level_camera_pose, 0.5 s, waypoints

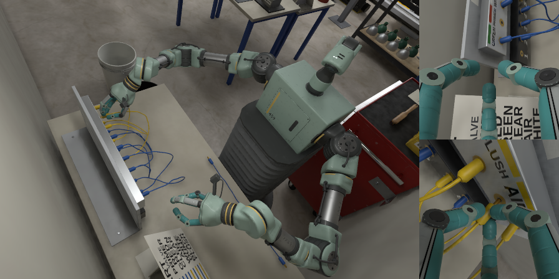R -247 823 605, -57 72 -40, -79 -34 50, 10, tips 0 -14 146, 9 5 144, -13 8 147. L 52 723 232, -82 50 28, 48 32 82, 26, tips 0 21 147, 18 -10 146, -18 -11 147. Base. Camera 1018, 17 83 54, 98 -20 0
R438706401443572460421466550010t500500500i500500500m500500500 L513681308418550528548532582026t500500500i500500500m500500500 B500500500

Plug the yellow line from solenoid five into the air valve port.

R438705401443572460421466550000t500502499i499500500m503497499 L513681308418550528548532582027t500501500
